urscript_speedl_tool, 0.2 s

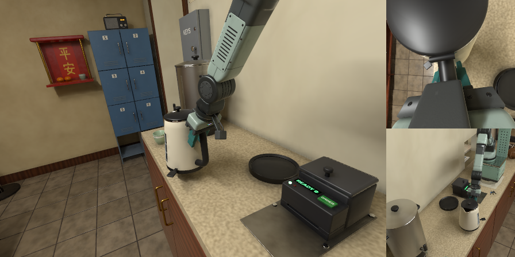R -18 276 600, -31 85 43, 81 0 59, 28. Camera 450, -4 36 93, 99 10 0

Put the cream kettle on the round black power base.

speedl(in_tool([0.001, -0.001, -0.001, 0.03, 0.03, 0.02]), a=5)
rq_move(254)
